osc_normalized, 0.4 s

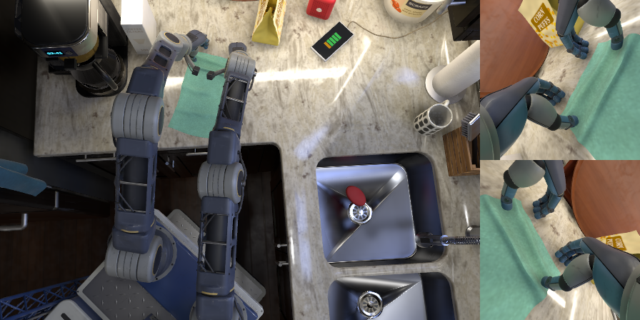R 811 351 927, 1 1 -100, 73 69 1, 43, tips 13 9 104, 17 65 105, 3 64 105, -11 65 102. L 761 458 927, 2 0 -100, -99 -13 -2, 41, tips 13 -11 105, 18 -65 105, 3 -65 105, -10 -65 102. Camera 414 -28 2110, 14 13 -98, 67 -75 0

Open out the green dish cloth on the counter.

[-0.041, -0.017, 0.132, 0.000, 0.000, 0.000, 0.01, -0.001, 0.005, -0.001, 0.000, 0.000, 0.000, 0.000, 0.013, 0.000, 0.000, 0.010, 0.000, -0.039, -0.017, 0.127, 0.000, 0.000, 0.000, 0.02, 0.001, -0.002, 0.001, 0.000, -0.007, 0.000, 0.000, -0.006, 0.000, 0.000, -0.009, 0.000]
